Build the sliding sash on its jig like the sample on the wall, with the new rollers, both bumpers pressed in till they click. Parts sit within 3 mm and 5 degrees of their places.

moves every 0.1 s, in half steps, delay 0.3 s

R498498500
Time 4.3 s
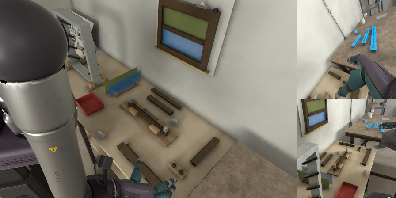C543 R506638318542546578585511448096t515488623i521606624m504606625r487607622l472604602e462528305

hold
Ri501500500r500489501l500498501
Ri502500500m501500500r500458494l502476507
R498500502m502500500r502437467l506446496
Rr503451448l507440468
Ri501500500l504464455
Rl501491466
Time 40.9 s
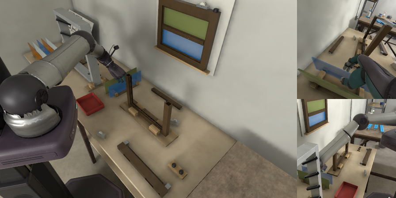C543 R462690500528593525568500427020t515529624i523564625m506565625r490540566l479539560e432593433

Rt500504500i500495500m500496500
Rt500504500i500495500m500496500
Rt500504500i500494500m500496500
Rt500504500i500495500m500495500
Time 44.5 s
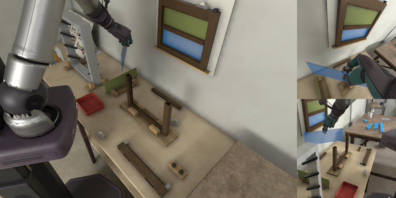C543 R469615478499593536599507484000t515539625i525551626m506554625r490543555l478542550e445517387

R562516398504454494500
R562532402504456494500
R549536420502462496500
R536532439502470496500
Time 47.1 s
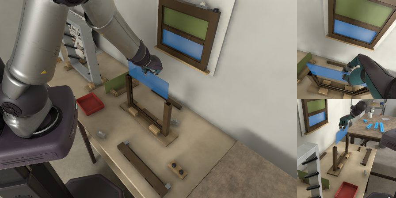C543 R499628432479593531582500557000t515538625i523551626m506554625r490543555l478542550e464516342

R492508504
R488502508
R486500509
hold
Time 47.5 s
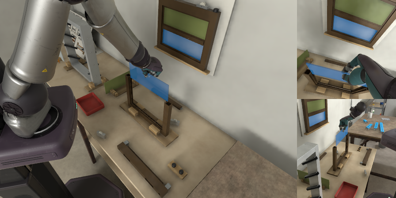C543 R499630431481594528583500556000t515538625i523551626m506554625r490543555l478542550e465517345

hold
hold
R498496498
hold
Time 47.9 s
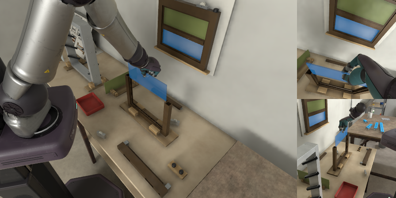C543 R497631433481594527583500556000t515538625i523551626m506554625r490543555l478542550e466518345

hold
R498498498
R498498500500500502500
R498500498502500502500
R500502496504502502500
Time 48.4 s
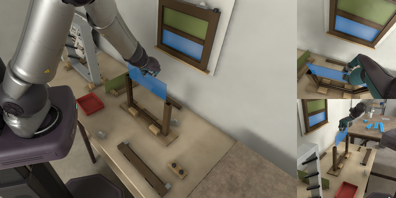C543 R497631433481594528583500556000t515538625i523551626m506554625r490543555l478542550e466517345

R500504494504502502500
R502506494504500504500
R502508494
R502512494502500502500
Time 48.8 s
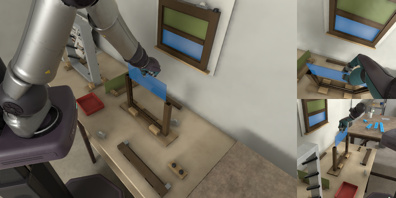C543 R497632433480594529583501555000t515538625i523551626m506554625r490543555l478542550e467518345

R502520494
R502524494
R500520494502500500500
hold
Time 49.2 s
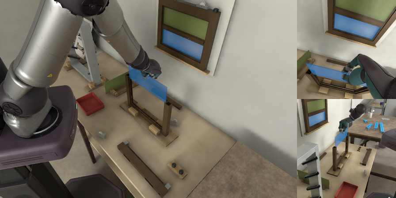C543 R498634433479593530583501555000t515538625i523551626m506554625r490543555l478542550e470521342

hold
hold
hold
R500516498e522526489
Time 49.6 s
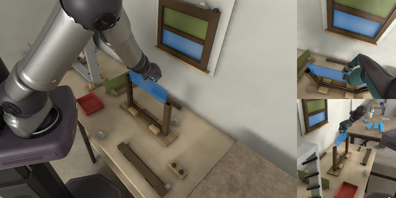C543 R498637432478593531583501555000t515538625i523551626m506554625r490543555l478542550e475526339

R500536498
R500550496
R500556498502500500500
R498574498
R498592498
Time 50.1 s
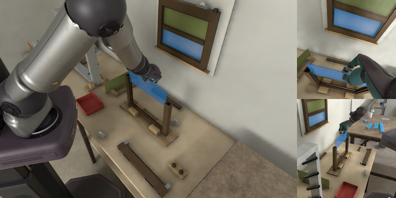C543 R498640432479593531583501555000t515538625i523551626m506554625r490543555l478542550e479530338

R498606498e567630483
R498610498i497489495m500495498e557634484
R498612498e547634488
R498606498e534624491
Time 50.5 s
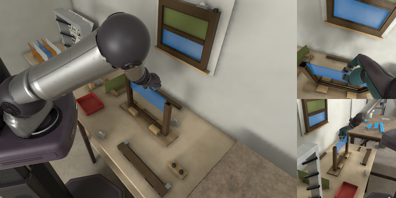C543 R498653432478593531583501555000t515538625i523551626m506554625r490543555l478542550e490545334

R496582498e520598497
R496554498e510566496
R498530498
R498516498
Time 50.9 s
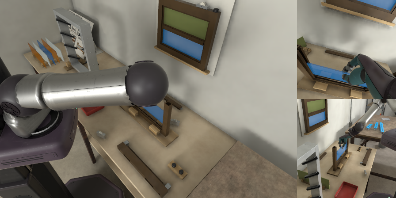C543 R499673432478592531583501555000t515538625i522551626m506554625r490543555l478542550e499568332

hold
hold
hold
R500500498t502508498i499494498m500497499
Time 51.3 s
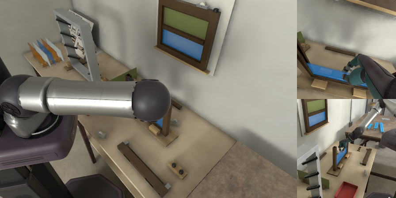C543 R498681432478592531583501555000t515538625i522551626m506554625r490543555l478542550e500578331

Rt499500500i500499500m500499500
Rt500498500i500502500m500502500
Rt500496500i500507501m500504500
Rt501491499i501513499m500511500r500499502l500499501
Rt501487499i501519499m500511500r500498506l501498505
Rt501492500i501515499r500499504l500499504
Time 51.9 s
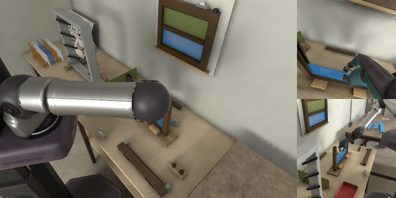C543 R498681432478592531583501555002t514536625i523552626m506555626r490543555l478542550e500578331

Rt500498500i500505499r500497504l501498504
Ri500499500r500498504l501499504
Rl501499504
hold
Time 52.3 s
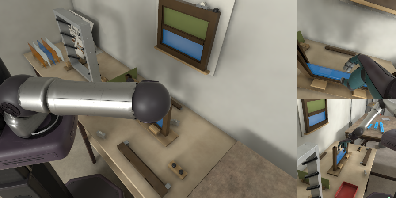C543 R498681432478592531583501555027t515525624i523569626m506566625r490541560l478540554e500578331

Rr500500502
Rl500500501
Rr500501501
Rr500501501
